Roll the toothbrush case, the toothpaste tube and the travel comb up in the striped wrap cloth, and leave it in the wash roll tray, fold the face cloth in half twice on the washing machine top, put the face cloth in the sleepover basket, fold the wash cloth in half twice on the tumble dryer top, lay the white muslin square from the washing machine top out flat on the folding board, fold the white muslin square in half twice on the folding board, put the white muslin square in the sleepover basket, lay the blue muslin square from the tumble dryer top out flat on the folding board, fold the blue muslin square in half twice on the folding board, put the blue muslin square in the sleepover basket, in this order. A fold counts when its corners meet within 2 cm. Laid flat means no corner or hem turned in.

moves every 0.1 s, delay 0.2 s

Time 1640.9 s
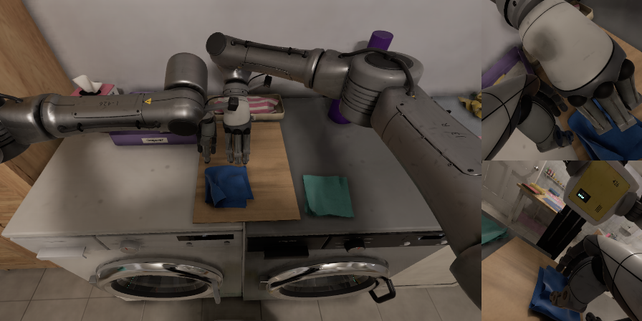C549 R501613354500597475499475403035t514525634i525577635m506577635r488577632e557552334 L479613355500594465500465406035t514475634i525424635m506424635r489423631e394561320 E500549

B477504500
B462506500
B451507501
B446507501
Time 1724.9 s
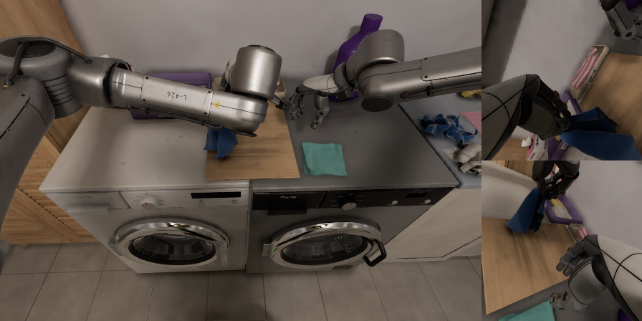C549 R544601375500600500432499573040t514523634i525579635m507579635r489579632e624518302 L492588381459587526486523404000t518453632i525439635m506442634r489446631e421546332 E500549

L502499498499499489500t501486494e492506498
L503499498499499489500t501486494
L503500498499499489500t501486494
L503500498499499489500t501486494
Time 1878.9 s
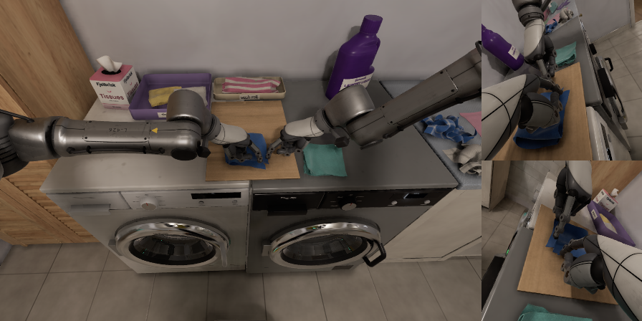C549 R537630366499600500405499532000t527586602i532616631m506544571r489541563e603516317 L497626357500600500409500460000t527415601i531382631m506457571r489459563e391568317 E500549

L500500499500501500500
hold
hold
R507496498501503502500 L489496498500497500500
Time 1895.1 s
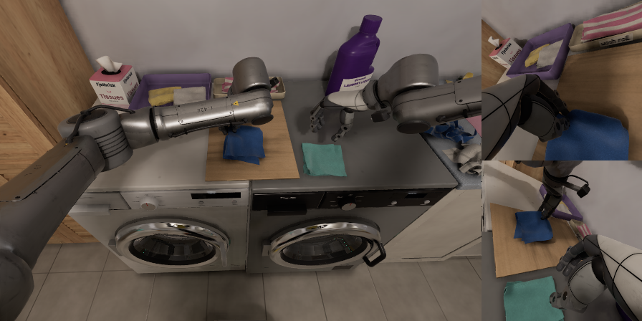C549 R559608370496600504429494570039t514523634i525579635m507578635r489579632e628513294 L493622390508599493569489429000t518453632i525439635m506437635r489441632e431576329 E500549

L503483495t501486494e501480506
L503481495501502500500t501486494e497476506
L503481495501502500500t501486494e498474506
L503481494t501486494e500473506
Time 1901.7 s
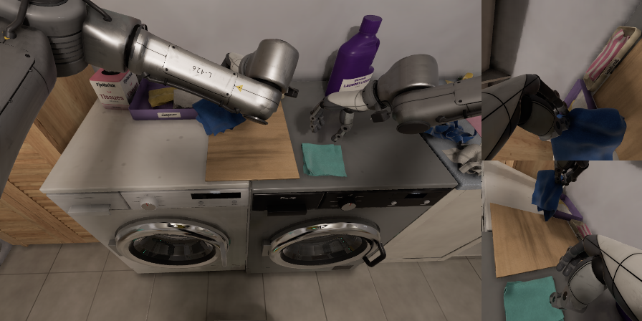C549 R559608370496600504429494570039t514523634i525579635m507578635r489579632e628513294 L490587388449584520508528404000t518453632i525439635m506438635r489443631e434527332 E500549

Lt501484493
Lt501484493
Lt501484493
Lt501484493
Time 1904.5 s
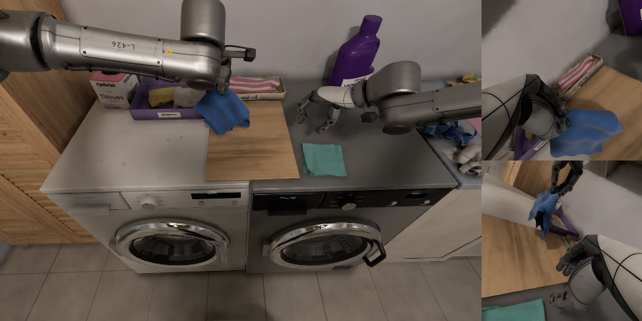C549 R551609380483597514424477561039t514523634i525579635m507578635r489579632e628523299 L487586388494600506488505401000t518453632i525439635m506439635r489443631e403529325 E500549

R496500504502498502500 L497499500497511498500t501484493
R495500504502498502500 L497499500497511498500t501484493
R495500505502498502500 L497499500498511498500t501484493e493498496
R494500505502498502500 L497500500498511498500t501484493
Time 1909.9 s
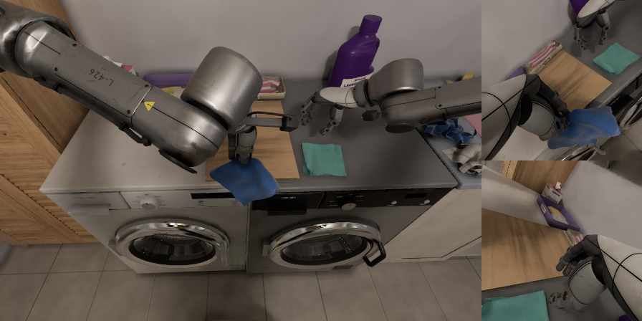C549 R554609378488599511426484565039t514523634i525579635m507578635r489579632e627518299 L502592330499599487490487401000t518453632i525439635m506439635r489443631e412525328 E500549

R501499495497502497500 L502522492496497501500t501484493
R501499496497502497500 L500527500496500500500t501484493i498512495
R501499496497502496500 L499528503496500500500t501484493
R501499496497502497500 L498524502496500500500t501484493e496517502
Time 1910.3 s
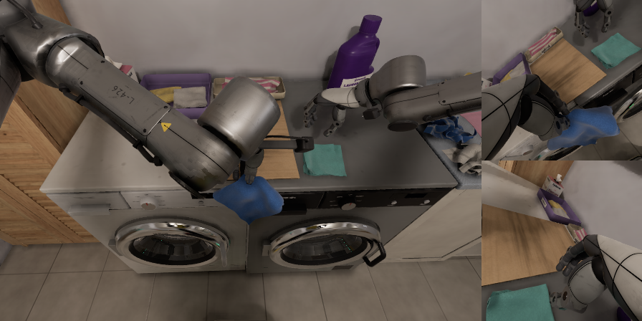C549 R556609376493599507427490568039t514523634i525579635m507578635r489579632e625514299 L504599323500598483500483402000t518453632i525439635m506440635r489443631e419529331 E500549

L498513500t501484493
Lt501484493
Lt501484493
Lt501484493
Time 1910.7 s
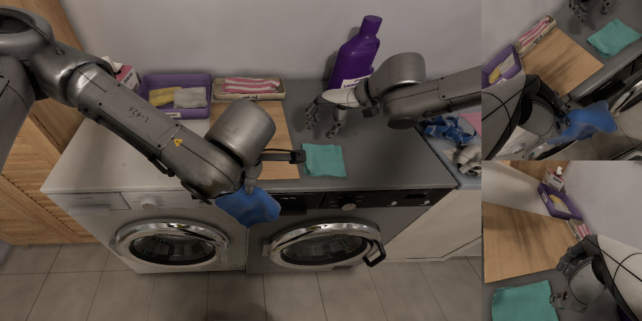C549 R557610375496600504429495570039t514523634i525579635m507578635r489579632e623511299 L504610324500597477499477403000t518453632i526439635m506440635r489443631e419537331 E500549

L499499499t501484493
Lt501484493
R498499498 Lt501484493
R498499498 Lt501484493
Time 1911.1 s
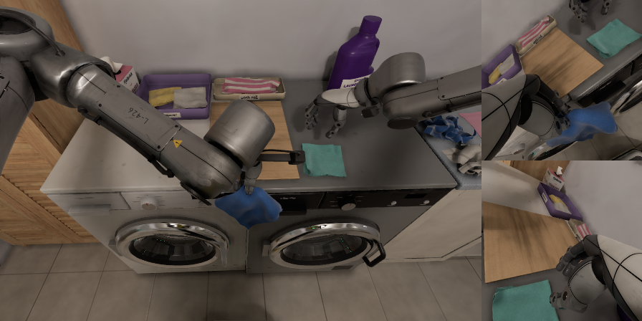C549 R557610375496600504429495570039t514523634i525579635m507578635r489579632e623511299 L504610324500597478499478403000t518453632i526439635m506440635r489443631e419537331 E500549

Lt501484493
R498499499 Lt501484493
Lt501484493
Lt501484493
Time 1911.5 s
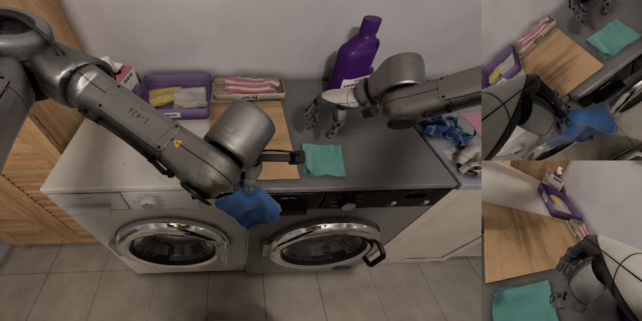C549 R557610375496600504429495570039t514523634i525579635m507578635r489579632e623511299 L504610324500597478499478403000t518453632i526439635m506440635r489443631e419537331 E500549

Lt501484493
L499502504t501484493
L500506512499500499500t501484493
L500509517498500499500t501484493
L499509518498500500500t501484493
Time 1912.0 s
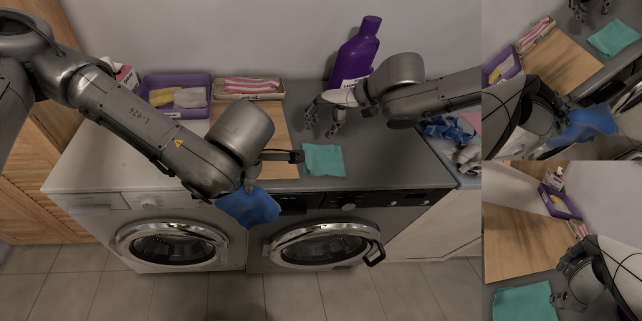C549 R556610375496600504429495570039t514523634i525579635m507578635r489579632e623511300 L504610326500597477499477403000t518453632i526439635m506440635r489443631e419537331 E500549

L498509518498500500500t501484493
L499509518498499500500t501484493
L499509517498499499500t501484493
L499509517t501484493
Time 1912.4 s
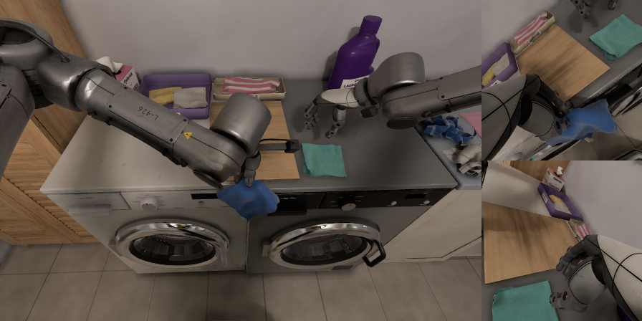C549 R556610375496600504429495570039t514523634i525579635m507578635r489579632e623511299 L504615334500596474499474404000t518453632i526439635m506440635r489443631e417540331 E500549

L499508518499500500500t501484493
L499508518499500500500t501484493
L499506519t501484493e501502500
L499504519t501484493
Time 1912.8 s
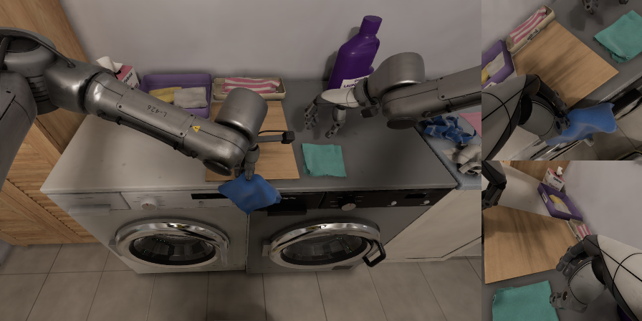C549 R557610375496600504429495570039t514523634i525579635m507578635r489579632e623511299 L504619341500596471500471404000t518453632i526439635m506440635r489443631e416543331 E500549

L499501519t501484493
L499501519t501484493
L499501520500500500500t501484493
L499501520t501484493
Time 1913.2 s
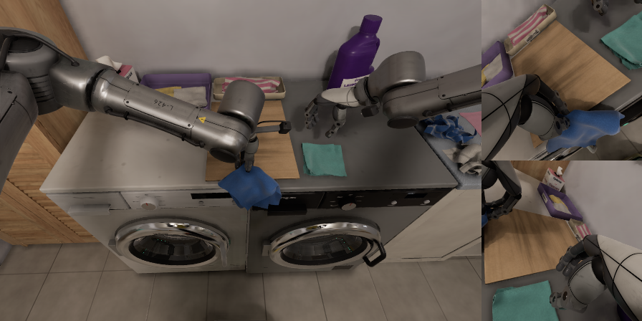C549 R556609375496600504429495570039t514523634i525579635m507578635r489579632e623511299 L504620350500596471500471404000t518453632i526439635m506440635r489443631e416543331 E500549

L500501519t501484493
L499501519t501484493
L499501520t501484493
L499501520t501484493
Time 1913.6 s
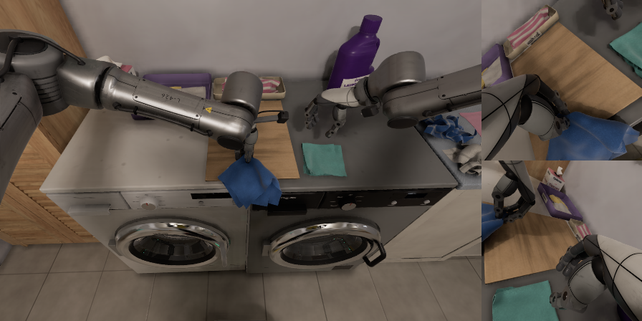C549 R556609375496600504429495570039t514523634i525579635m507578635r489579632e623511299 L504621359500595470500470405000t518453632i526439635m506440635r489443631e418544331 E500549

L499501519t501484493e505501502
L499501519t501484493e506501502
L500501520t501484493e508502502
L499501520t501484493e508503502
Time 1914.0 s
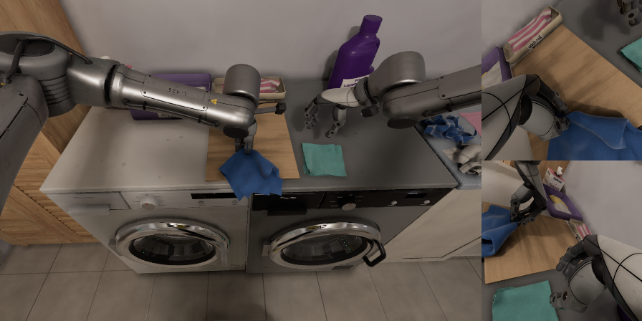C549 R556609375496600504429495570039t514523634i525579635m507578635r489579632e623511299 L504622367500595470500470405000t518453632i526439635m506440635r489443631e420545332 E500549

L499500520t501484493
L499501520t501484493
L499501519t501484493
L498501519t501484493
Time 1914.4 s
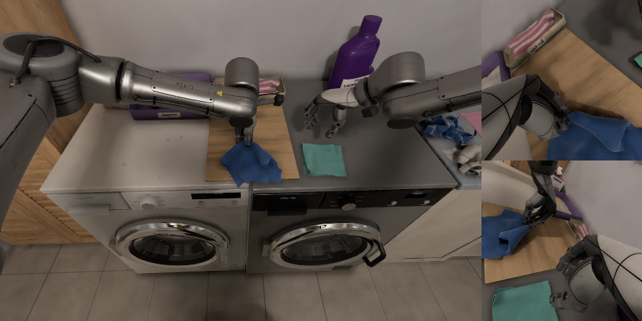C549 R556609375496600504429495570039t514523634i525579635m507578635r489579632e623511299 L504623376500595470500470405000t518453632i526439635m506440635r489443631e422545332 E500549

L499501519t501484493
L500502520t501484493
L500501520t501484493
L499500520t501484493
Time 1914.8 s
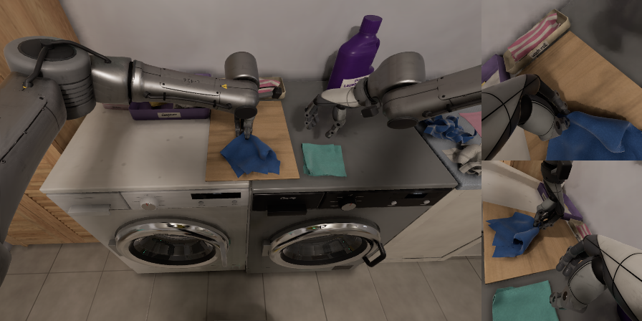C549 R556609375496600504429495570039t514523634i525579635m507578635r489579632e623511299 L505624385500595470499470405000t518453632i526439635m506440635r489443631e426547333 E500549

L499501519t501484493
L498501519t501484493e514502501
L499500514t501484493
Lt501484493
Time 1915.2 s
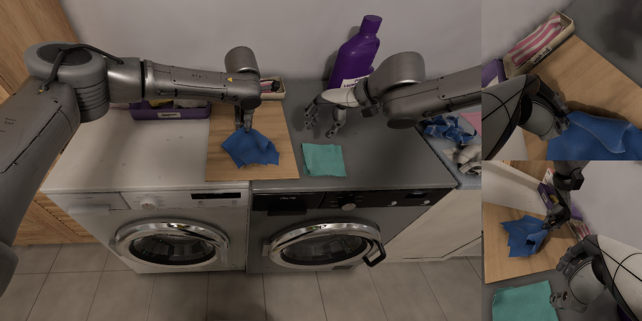C549 R556609375496600504429495570039t514523634i525579635m507578635r489579632e623511299 L504625394500595470500470405000t518453632i526439635m506440635r489443631e431549334 E500549

L499499500t501484493
L498499499t501484493
Lt501484493
Lt501484493
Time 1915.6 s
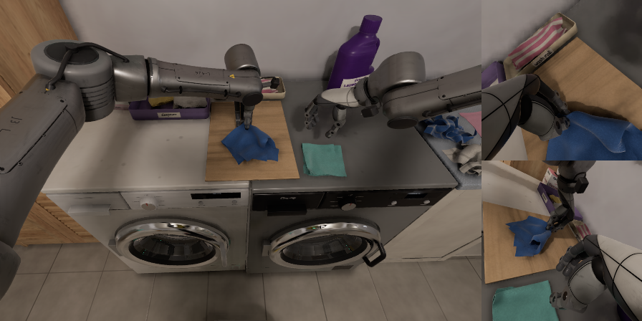C549 R556609375496600504429495570039t514523634i525579635m507578635r489579632e623511299 L504625397500595470500470405000t518453632i526439635m506440635r489443631e433549334 E500549

Lt501484493
L499501499499500500500t501484493
L499504499497500499500t501484493
L499506500495500499500t501484493
L499507501495500500500t501484494
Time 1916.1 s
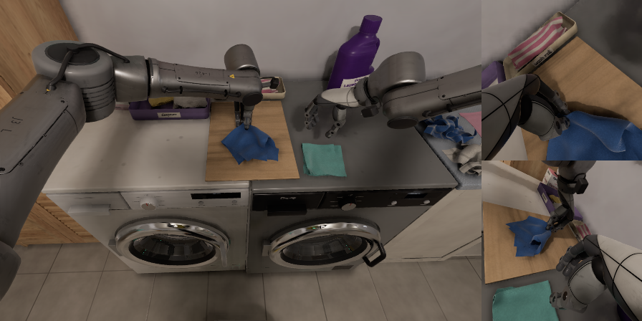C549 R556609375496600504429495570039t514523634i525579635m507578635r489579632e623511299 L504626397500595469500469405000t518453632i526439635m506440635r489443631e433549334 E500549

L500505500496500500500t501484494
Lt501484493
L499499498500500500500t501484493i497513495m500506498r500501500
Lt501484493
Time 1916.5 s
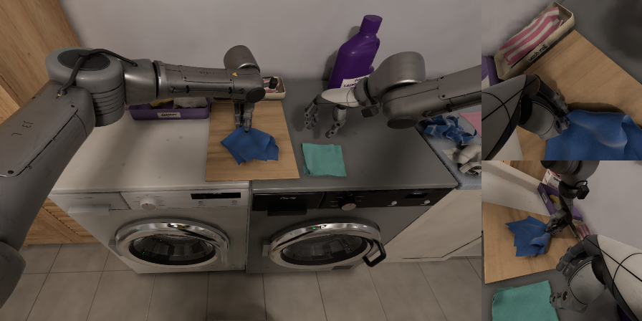C549 R556609375496600504429495570039t514523634i525579635m507578635r489579632e623511299 L504628397501593463499463407000t518452632i526438635m506440635r489443631e437551334 E500549

Lt501485493
Lt501484493
Lt501484493
L499499499t501484493
Lt500490496i498510497m500504498r499499500
L499498500t499501500i499504499m500500499r499495500
Lt498510502i500499500m500496500r500492500
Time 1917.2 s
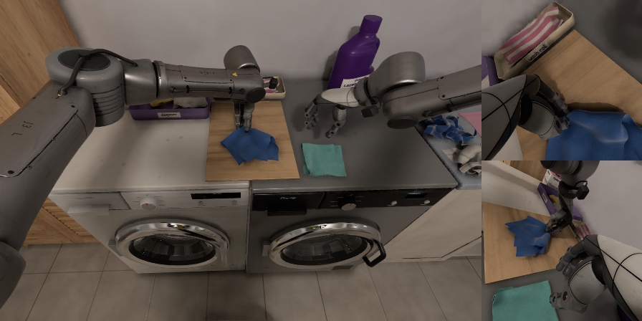C549 R556609375496600504429495570039t514523634i525579635m507578635r489579632e623511299 L504628397500593463499463407000t518452632i525438635m506440635r489444631e437551334 E500549

L499498500t498509502i500499500m500498501r500495500
L499499500t498511502i500495500m501495501r500494500
L499498500t499504500i500498500m500498500r500498500
L499498500499500500500t499504500i500496500m500496500r500496500
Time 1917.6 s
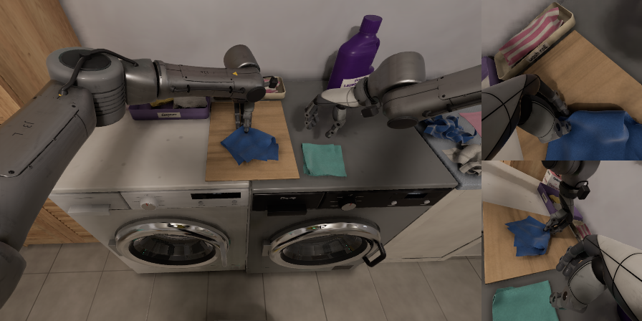C549 R556609375496600504429495570039t514523634i525579635m507578635r489579632e623511299 L504628398501593463499463407007t517461634i525438636m506437635r489437631e437551334 E500549

L499497501t500500499i500499500m500499500r500499500
L499496501t500503500i500496500m500496500r500496500
L498494502501500500500t500501500i500499500m500499500r500498500
L498493502502500500500t499504500i500496500m500496500r500495500
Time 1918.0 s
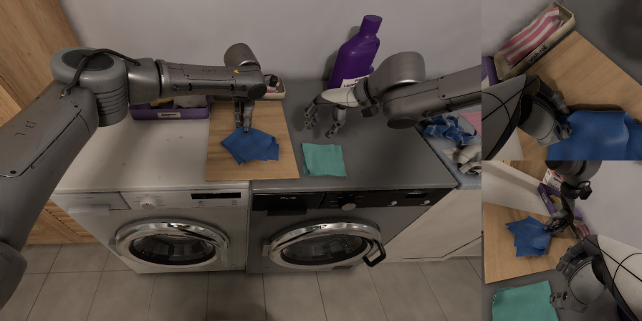C549 R556609375496600504429495570039t514523634i525579635m507578635r489579632e623511299 L504628399500593462499462407015t516465634i525434635m506434635r488434631e438551334 E500549

L499493503t500502500i500499500m500499500r500499500
L499494503t499505500i500496500m500495500r500496500
L499494502501500500500t499507500i500493500m500493500r500494500
Li500493500r500493500
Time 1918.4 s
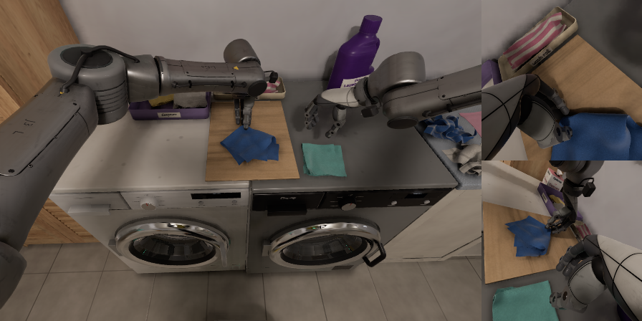C549 R556609375496600504429495570039t514523634i525579635m507578635r489579632e623511299 L504625400500593464499464407021t515468634i525431635m506431635r488430631e438550334 E500549

Lm500496500
L498499499
hold
L498497499501501500500t500501500
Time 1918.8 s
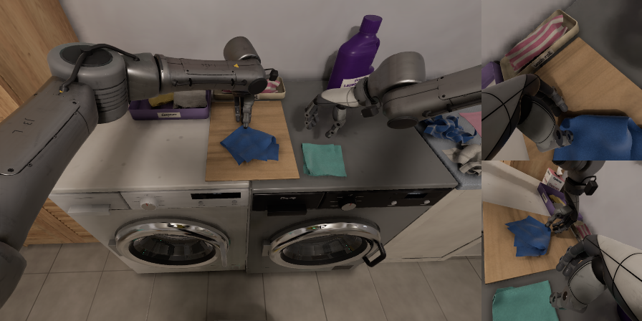C549 R556609375496600504429495570039t514523634i525579635m507578635r489579632e623511299 L504624401500593464499464407035t514475634i525424635m506424635r488423631e439550334 E500549

L493488496503505500500
L487477494506508500500t500501500i500499500m500499500r500499500
L483473492508510499500t500501500
R498499498 L483475491507511499500e468484495
